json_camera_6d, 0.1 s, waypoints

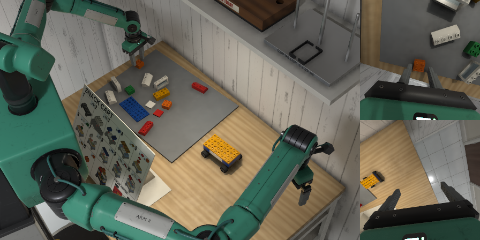R 316 186 1444, 6 63 77, 42 69 -59, 110. L -183 -263 2199, 6 63 77, -64 62 -45, 42. Base. Camera 1580, -6 -63 -78
{"right": {"position": [0.316, 0.186, 1.444], "rotation": [0.903, -0.366, 0.224, 0.424, 0.686, -0.591], "gripper": 0.110}, "left": {"position": [-0.183, -0.263, 2.199], "rotation": [0.765, 0.466, -0.445, -0.641, 0.619, -0.453], "gripper": 0.042}, "base": [0.000, 0.000, 0.000]}

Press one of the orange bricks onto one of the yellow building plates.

{"right": {"position": [0.316, 0.187, 1.444], "rotation": [0.903, -0.367, 0.223, 0.424, 0.686, -0.591], "gripper": 0.110}, "left": {"position": [-0.182, -0.257, 2.208], "rotation": [0.756, 0.476, -0.449, -0.651, 0.612, -0.448], "gripper": 0.042}, "base": [0.001, 0.001, -0.001]}
